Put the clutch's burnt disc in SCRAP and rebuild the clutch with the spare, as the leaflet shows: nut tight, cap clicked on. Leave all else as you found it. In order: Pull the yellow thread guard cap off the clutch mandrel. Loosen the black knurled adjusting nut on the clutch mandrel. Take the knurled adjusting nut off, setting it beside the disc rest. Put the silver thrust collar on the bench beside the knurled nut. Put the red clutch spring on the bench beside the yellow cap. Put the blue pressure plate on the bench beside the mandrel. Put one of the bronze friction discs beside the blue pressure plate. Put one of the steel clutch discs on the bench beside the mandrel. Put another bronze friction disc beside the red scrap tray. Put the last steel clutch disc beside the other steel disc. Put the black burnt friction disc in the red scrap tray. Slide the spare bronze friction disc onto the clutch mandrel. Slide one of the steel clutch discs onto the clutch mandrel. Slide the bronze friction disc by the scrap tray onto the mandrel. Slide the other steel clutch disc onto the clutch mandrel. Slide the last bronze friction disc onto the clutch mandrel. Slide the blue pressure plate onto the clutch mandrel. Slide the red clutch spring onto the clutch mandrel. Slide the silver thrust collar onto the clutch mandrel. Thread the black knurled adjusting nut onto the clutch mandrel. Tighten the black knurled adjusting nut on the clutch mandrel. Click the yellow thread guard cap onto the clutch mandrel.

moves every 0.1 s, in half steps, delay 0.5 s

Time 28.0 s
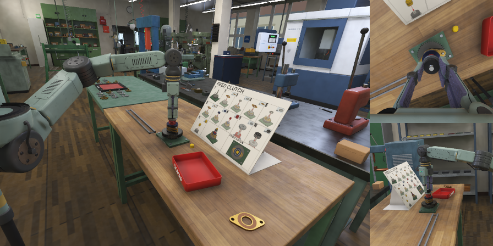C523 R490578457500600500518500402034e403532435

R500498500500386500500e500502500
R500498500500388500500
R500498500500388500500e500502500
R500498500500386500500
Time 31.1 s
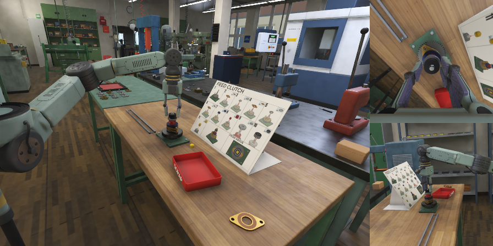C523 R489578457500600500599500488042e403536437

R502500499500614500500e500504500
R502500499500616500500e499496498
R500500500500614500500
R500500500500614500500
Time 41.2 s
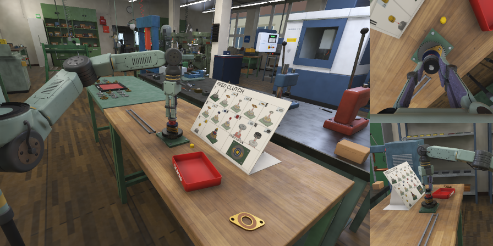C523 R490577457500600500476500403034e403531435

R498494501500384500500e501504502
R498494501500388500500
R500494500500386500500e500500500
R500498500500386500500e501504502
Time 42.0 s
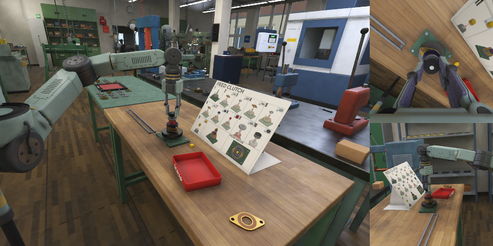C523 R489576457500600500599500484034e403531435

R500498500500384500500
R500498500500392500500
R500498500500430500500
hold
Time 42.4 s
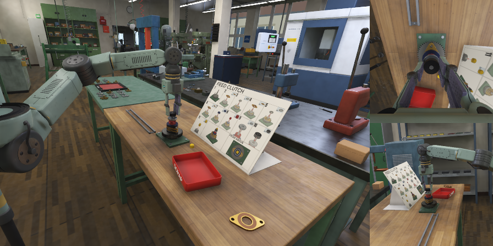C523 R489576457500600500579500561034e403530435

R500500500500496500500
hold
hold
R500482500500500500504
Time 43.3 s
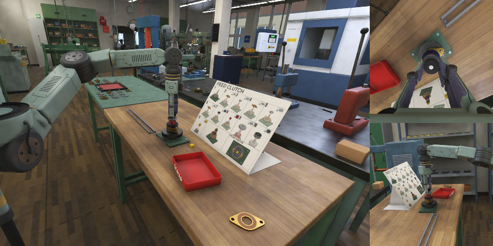C523 R489576457500600500509500600034e403527433

R464538580500540500500
R462550587500546500500
R464560582502550499500
R467562577502552499500
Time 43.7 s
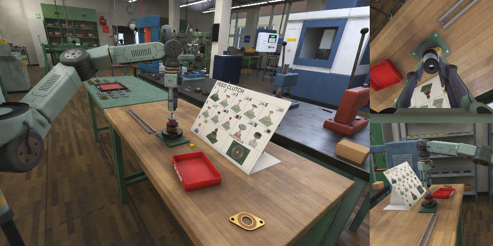C523 R489569459500600500512500599034e404525432

R467568575502554499500
R470574572502552499500
R473578563502546499500
R478578551502542499500
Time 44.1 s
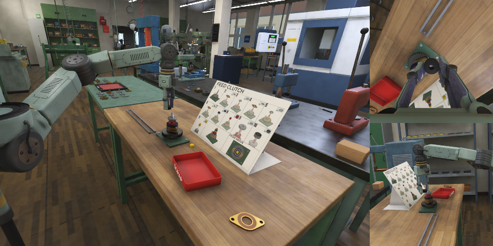C523 R482575474500600499538501593034e402531435

R487570531502530499500
R493560517502518499500
R497542505500508500500
R501524502
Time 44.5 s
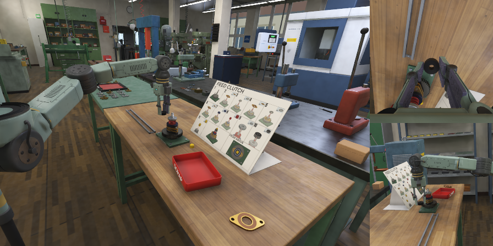C523 R475589490500600499569500572034e401541439

R500512500
hold
hold
hold
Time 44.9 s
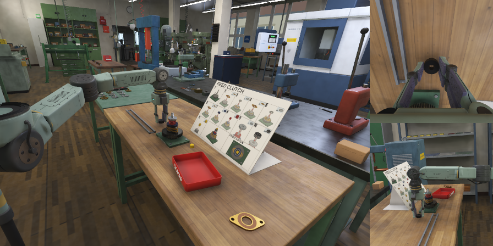C523 R471604497500600500584500554034e400549441

R500502500500500500522
hold
hold
hold
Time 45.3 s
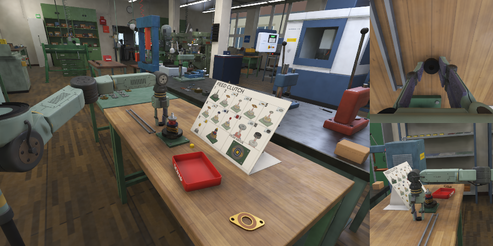C523 R471608498500600500584500554034e400551442

hold
hold
R500490500
R500472500
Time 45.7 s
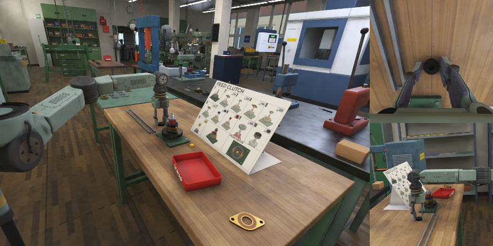C523 R471608498500600500584500554045e400551442

R503448491
R511428476
R520416456
R527420439
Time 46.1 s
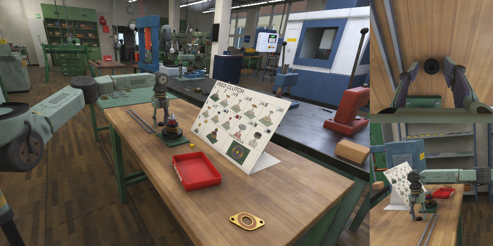C523 R471608498500600500584500554056e400551442

R532430425
R536438418
R538446413
R539454410
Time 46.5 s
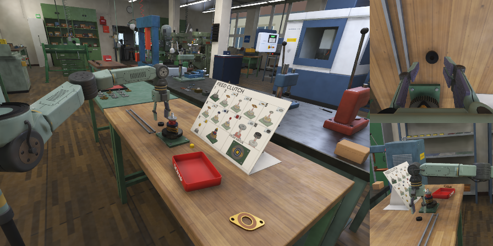C523 R473596495500600500584500554056e401546441

R538464411
R535478416
R528500435e512498498
R519520459
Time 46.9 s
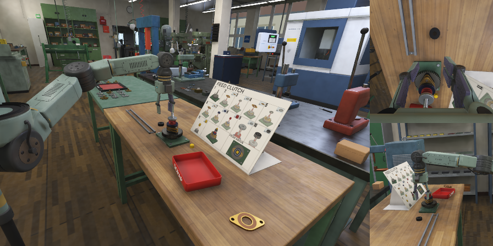C523 R480581479500600500584500554056e400537438

R509532481
R502530493
R502520499500500500500
R500510500
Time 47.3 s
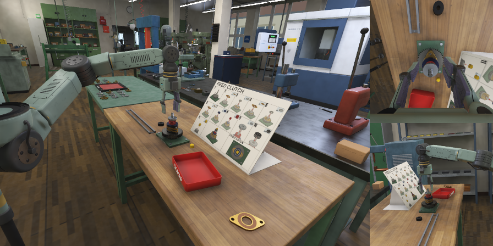C523 R486575463500600500584500554056e402531435

hold
hold
hold
R500500500500500500482
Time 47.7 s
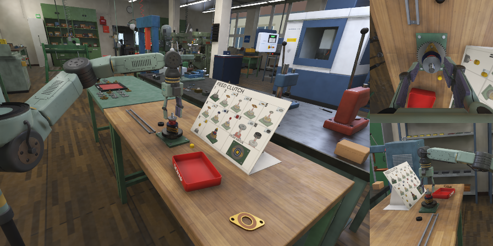C523 R489581457500600500584500554056e402533436

hold
hold
hold
hold
hold
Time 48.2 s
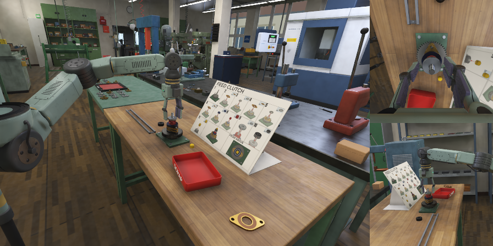C523 R489581457500600500584500554056e402533436

R500488500
R500468500500500500494
R501448502
R499436502
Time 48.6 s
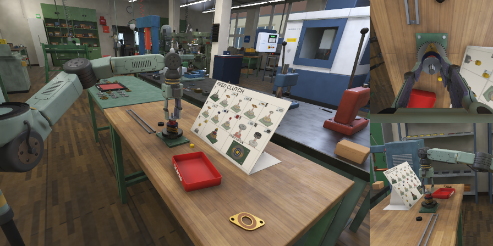C523 R489581457500600500584500554042e402533436

R493448517
R483478541
R476516564
R470550578
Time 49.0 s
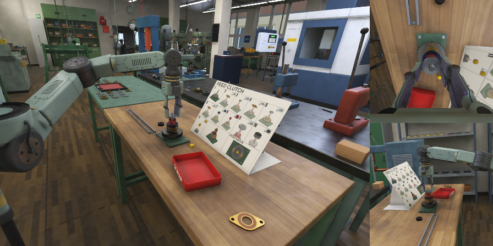C523 R489579457500600500584500554042e403532436

R468574581
R470588574
R476596560
R482600545
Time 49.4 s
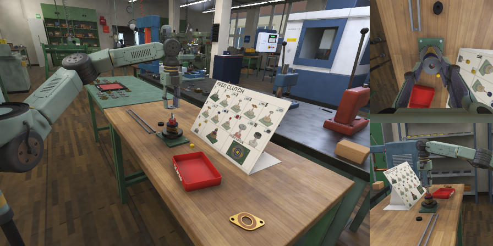C523 R487569463500600500584500554042e404529434

R489594531
R493580517
R498562507
R499542502
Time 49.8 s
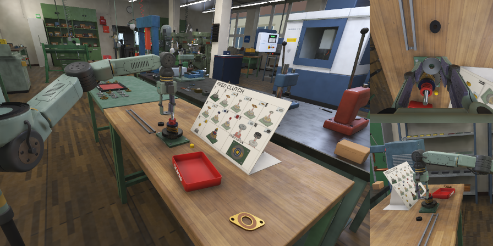C523 R480585479500600499584500554042e401537438

R500522500
hold
hold
R500502500500500500513
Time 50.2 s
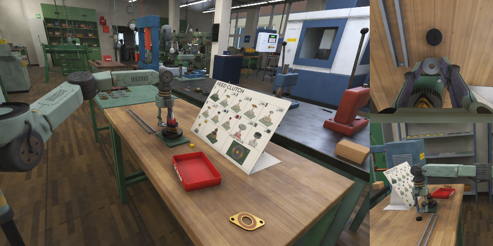C523 R478604484500600500584500554042e399546441

hold
hold
hold
R500496500
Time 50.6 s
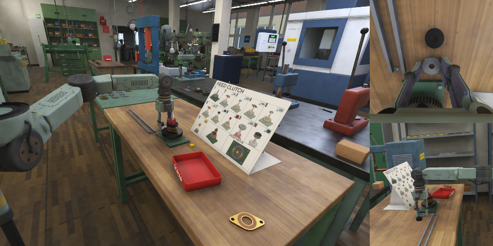C523 R478608484500600500584500554042e398549442

R500482500
R501460498
R506434486
R512416471
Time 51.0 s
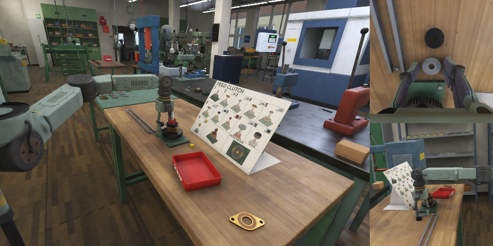C523 R478608484500600500584500554055e398549442

R519410452
R525416438
R531428424
R532442419
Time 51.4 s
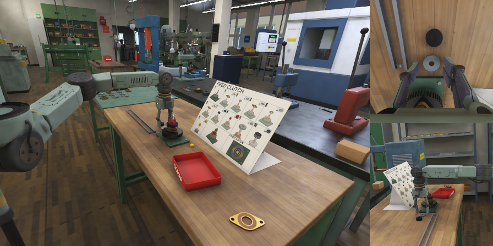C523 R478603484500600500584500554055e399547441

R531462424
R524486436
R518516457
R508538479e499522509
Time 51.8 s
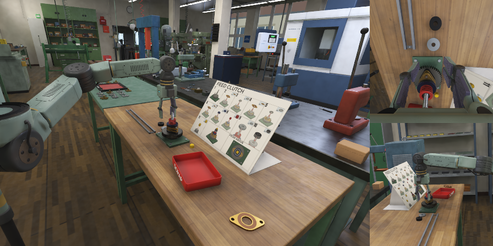C523 R482587475500600500584500554055e400538438

R502542493
R500530500
R501514502
hold
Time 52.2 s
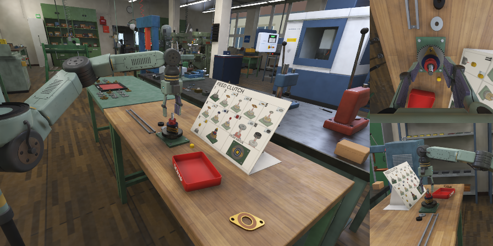C523 R489578459500600501584500554055e402532435

hold
hold
R499500498500500500474
hold
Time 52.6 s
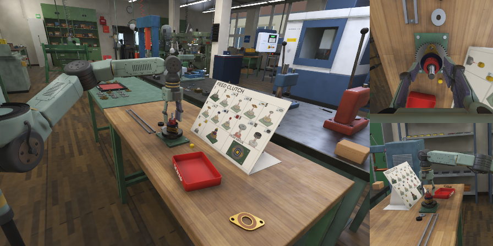C523 R489585457500600500584500554055e402535437

hold
hold
hold
hold
hold
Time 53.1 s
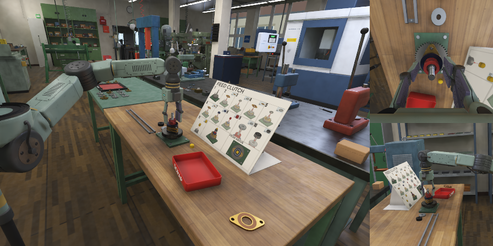C523 R489586457500600500584500554054e402536437

hold
R500496500500500500494
R500482500
R500462500
